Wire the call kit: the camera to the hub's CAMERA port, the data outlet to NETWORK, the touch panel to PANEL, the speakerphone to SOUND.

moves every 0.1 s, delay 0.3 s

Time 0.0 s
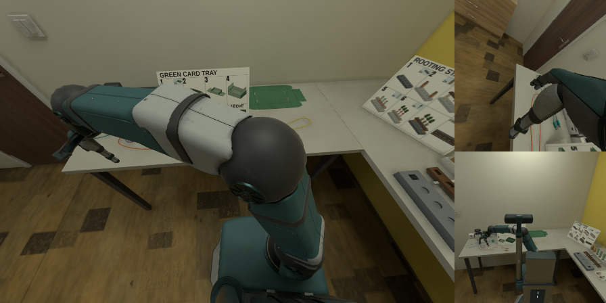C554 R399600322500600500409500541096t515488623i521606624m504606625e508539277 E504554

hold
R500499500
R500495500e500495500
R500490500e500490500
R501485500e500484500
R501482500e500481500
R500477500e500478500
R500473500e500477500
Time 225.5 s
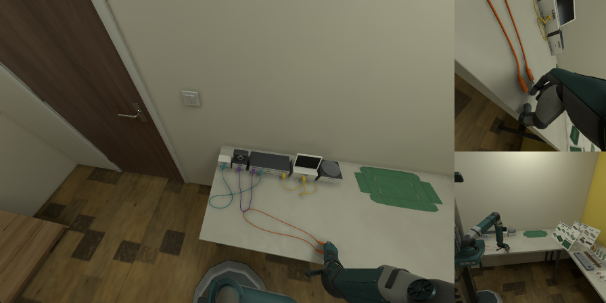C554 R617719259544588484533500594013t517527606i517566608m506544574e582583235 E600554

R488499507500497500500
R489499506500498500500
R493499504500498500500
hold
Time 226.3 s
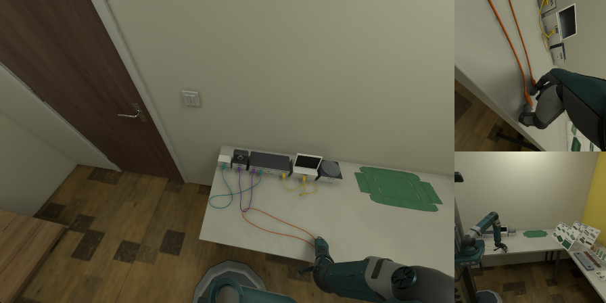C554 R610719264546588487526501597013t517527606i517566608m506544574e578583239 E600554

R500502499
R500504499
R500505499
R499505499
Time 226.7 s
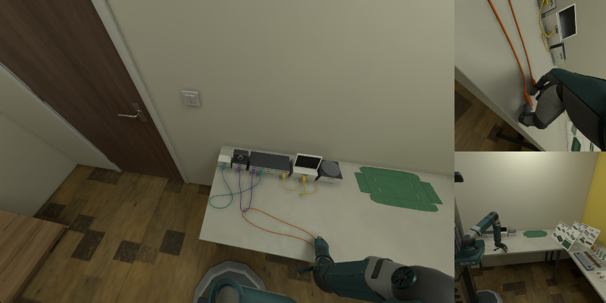C554 R610719264546588487526500597013t517527606i517566608m506544574e578583239 E600554

R500500500
Ri500501501
hold
hold
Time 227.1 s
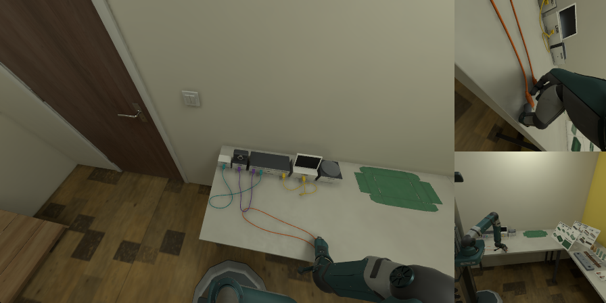C554 R610720264546588488526500596012t517527606i517566607m506544574e579584240 E600554

hold
hold
Rt500505500i500496500
Rt501505500
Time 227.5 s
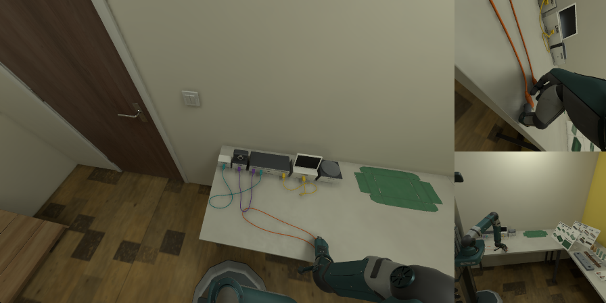C554 R610720264546588487526500597013t517527606i517567607m506544574e578584239 E600554

Ri501495500
Ri500496500
Rt500501500i500496500
Rt500501500i501496501
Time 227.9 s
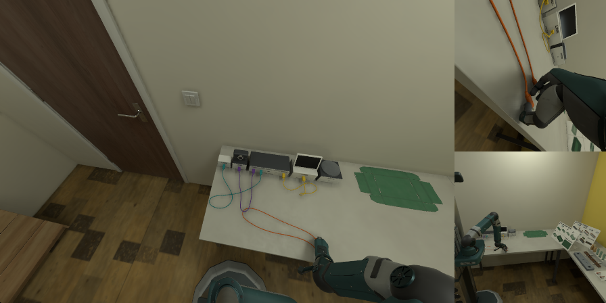C554 R610720264546588487526500597008t517530606i518564607m506544574e578584239 E600554

Rt500503500i501496500
Rt500503500i500496500
Rt500501500i500498500
Rt500500499m500500499
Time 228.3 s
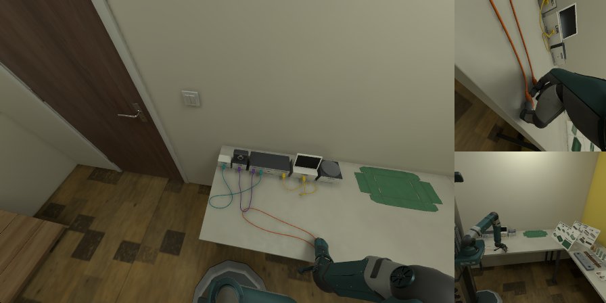C554 R610720264546588487526500597004t518533606i518560607m506544574e578584239 E600554

Rt501502498i501497498m500500497
R500502499t501505497i501496497
Ri501496498m500500497
Rt500505498i500495499m500500497
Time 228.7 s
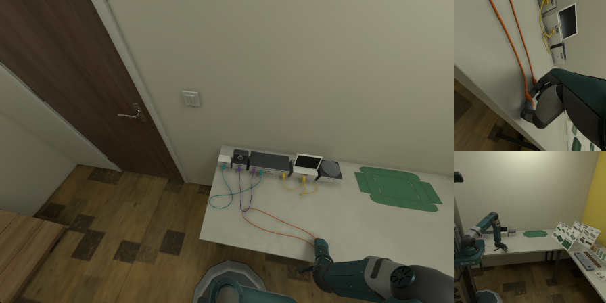C554 R610720264546588487526500597002t517534606i519558607m506544574e578584239 E600554

R500501500m500500497
Rm500500497
Ri501495498m500500497
hold
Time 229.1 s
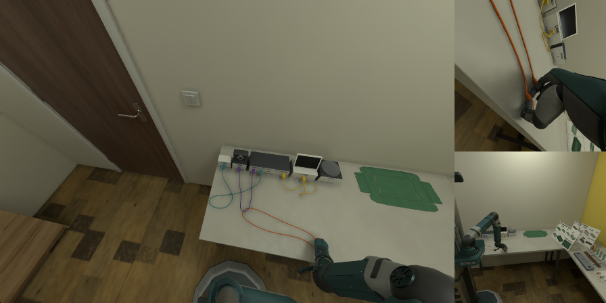C554 R610720264546588487526500596001t518534606i519557607m506544570e578584239 E600554

Rm500500497
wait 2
R500496500m500501498
R500491500
R499484502500499499500t501504498i501496498
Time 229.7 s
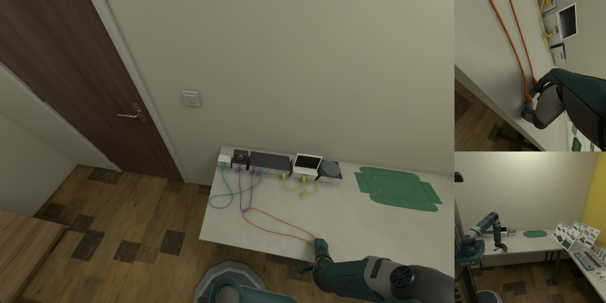C554 R610720264546588487526500597001t518534606i519557607m507544565e578584239 E600554

R496482506498496499500t500502499i500498499
R489486519494489498500m500500501
R482492532490481497500m500499502
R477496541488476495500m500499503
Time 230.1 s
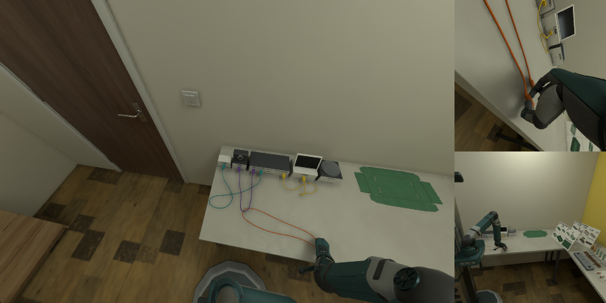C554 R609717265546588488526500597002t518534606i519557607m507545563e577580239 E600554

R474499544487474494500
R473500546488473494500
R473500547488473494500t501503499i501497499
R474500547488474494500i501496498m500501499
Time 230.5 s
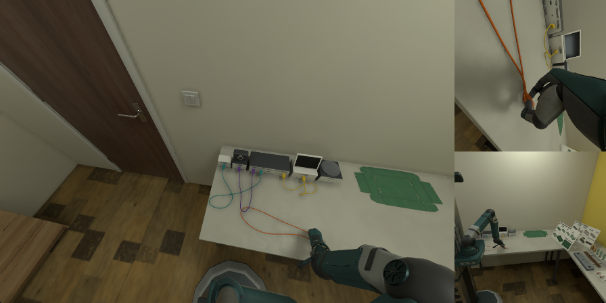C554 R603712276553584489503512599001t517534606i518557607m507544565e569576243 E600554

R475501546489475494500t501504498m500501498
R475500546489475494500t500505498i500496498
R476499547489475494500m500500498
R477498548490475493500t501506497i501494497
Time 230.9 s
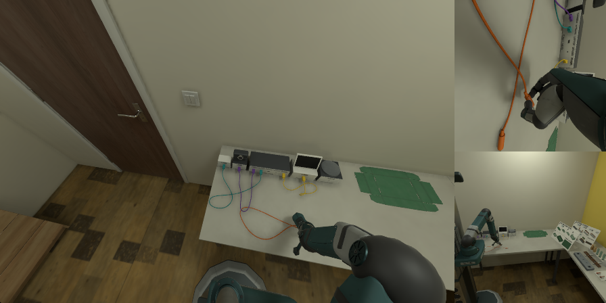C554 R594712294563577496468530590001t518534606i519557607m507544566e560576250 E600554

R477499548491475493500t501506497
R476499548491476494500
R476498548491476494500
R476497548491476494500
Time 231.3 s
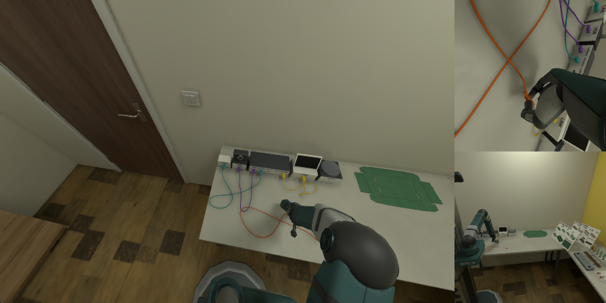C554 R585712314569572509443547568001t517534606i519557607m507545563e551580257 E600554

R477498547492476494500
R480499546493478495500
R485501543494482495500
R491505533497488497500
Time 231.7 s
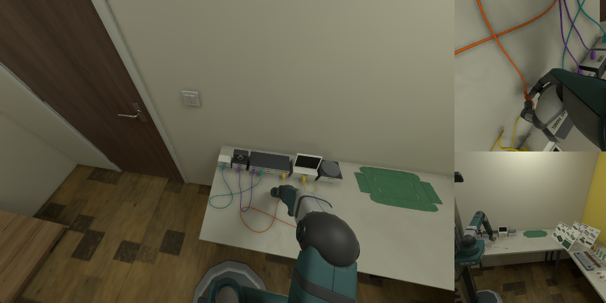C554 R576711334570567524429560538001t518534606i519557607m507545563e544587262 E600554

R497507520499494499500
R499505509
hold
Rt500504498i501496498
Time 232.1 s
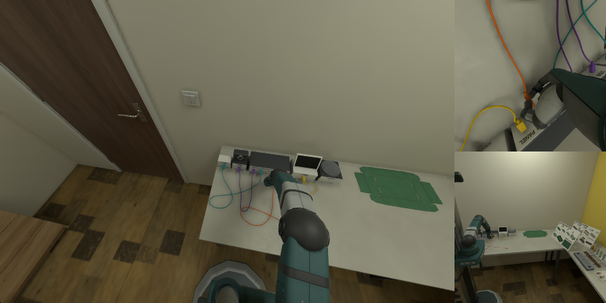C554 R570712352567566536427567513001t518534606i519557607m507545563e540599267 E600554

Rt500503499i500498499m500500501
R500499501500500500500m500500502
R501499503498501501500m500500503
R502498506495502502500
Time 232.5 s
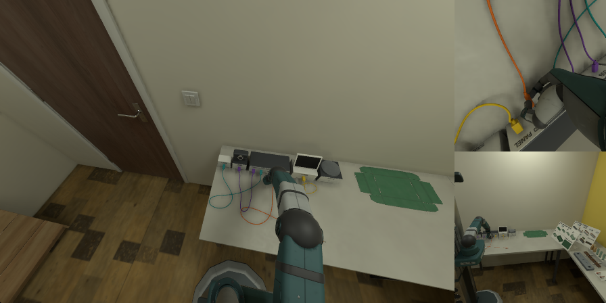C554 R569713354566565537427567512001t518534606i519557607m507545563e540603268 E600554

R504498510493502502500
R504498511492502503500
R503499509495502502500i501496499
R502499507t500504498i501496498
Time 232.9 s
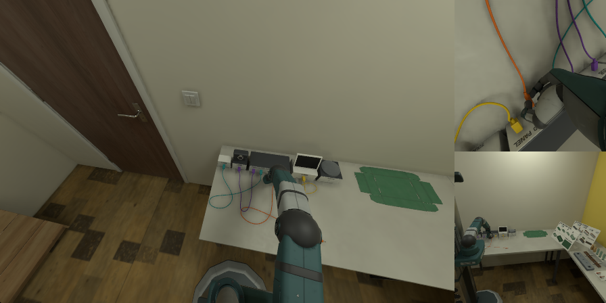C554 R570713355566567534426567511001t518534606i518557608m507544566e540605268 E600554

R502499506t500503498m500500499
R502499505t500503499i500497499
R502499505m500499500
R501500505
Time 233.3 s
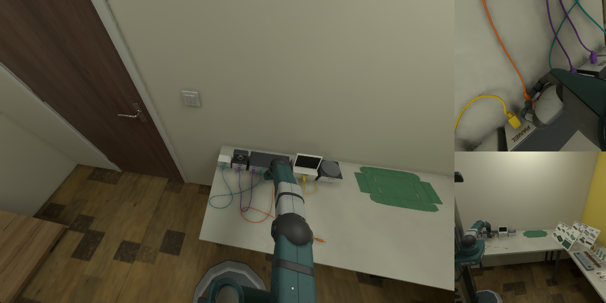C554 R571713359565571527425565508001t518534606i519557608m507545566e540616268 E600554

R501499504t500504498i501497498m500500501
R501499503i501496498
Rt500505498m500501499
Ri501495497m500501498
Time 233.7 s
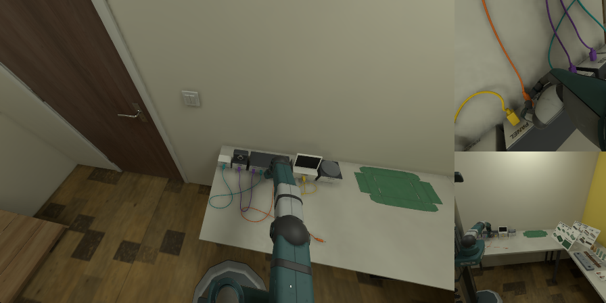C554 R571712361565571527425565508001t518534607i518557608m507544566e540621268 E600554

Rt500506497m500500497
Rm500500498
hold
hold
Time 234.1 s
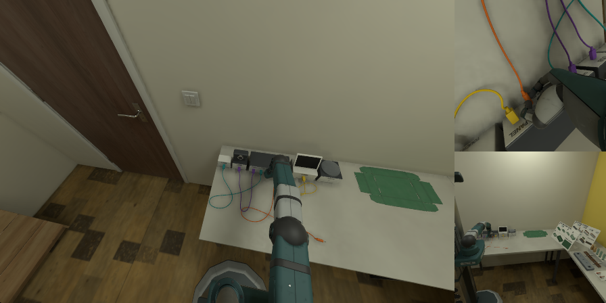C554 R572712361565571527425565508001t518534607i519557608m507545565e540622268 E600554

R500499502
R500499504
R500499505
R500500505
hold
